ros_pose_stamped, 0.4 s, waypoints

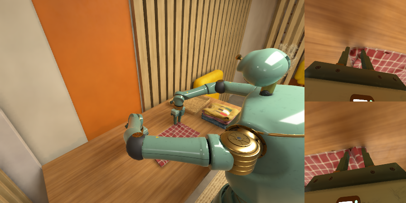R 586 -76 783, 0 7 -100, 0 -100 -7, 38. L 586 274 792, 0 -8 -100, 1 -100 8, 34. Base. Camera 32 613 1477, 67 -55 -50, -66 -75 -6
right_pose: {position: {x: 0.5857, y: -0.0758, z: 0.7835}, orientation: {x: -0.999, y: 0.001, z: 0.001, w: 0.036}}
right_gripper: {position: 0.0380}
left_pose: {position: {x: 0.5864, y: 0.2738, z: 0.7916}, orientation: {x: 0.999, y: 0.004, z: 0.001, w: 0.038}}
left_gripper: {position: 0.0345}
base: {forward: 0.0000, left: 0.0000, turn_left: 0.000}

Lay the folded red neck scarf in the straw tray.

right_pose: {position: {x: 0.5817, y: -0.0789, z: 0.8080}, orientation: {x: -1.000, y: 0.000, z: 0.000, w: 0.030}}
right_gripper: {position: 0.0440}
left_pose: {position: {x: 0.5879, y: 0.2787, z: 0.8147}, orientation: {x: 1.000, y: 0.004, z: -0.003, w: 0.031}}
left_gripper: {position: 0.0445}
base: {forward: 0.0000, left: 0.0002, turn_left: 0.000}
